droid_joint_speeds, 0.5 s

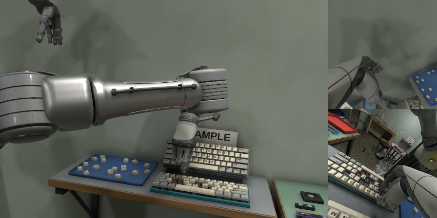R joints 70 78 -74 81 118 -112 -144, 528 -537 60, 0 0 -100, -96 28 0, 7, tips 16 34 134, 17 67 135, 7 47 79, -11 44 71. L joints 120 35 -64 74 -96 99 -116, 585 -68 441, 0 0 -100, -100 0 0, 104, tips 9 10 133, 25 -112 135, 6 -113 135, -11 -113 131. Torso joints 667. Base. Camera -398 -496 407, 98 4 -17, 5 -100 6

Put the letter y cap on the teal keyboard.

[0.08, -0.04, 0.03, 0.09, 0.43, 0.48, 1.09, 0.92, 0.000, -0.006, 0.002, 0.000, 0.004, 0.001, -0.002, 0.000, 0.006, 0.000, 0.000, 0.004, 0.00, 0.00, 0.00, 0.00, 0.00, 0.00, 0.00, 0.00, 0.000, 0.000, 0.000, 0.000, 0.000, 0.000, 0.000, 0.000, 0.000, 0.000, 0.000, 0.000, 0.001, 0.000, 0.000, 0.000]
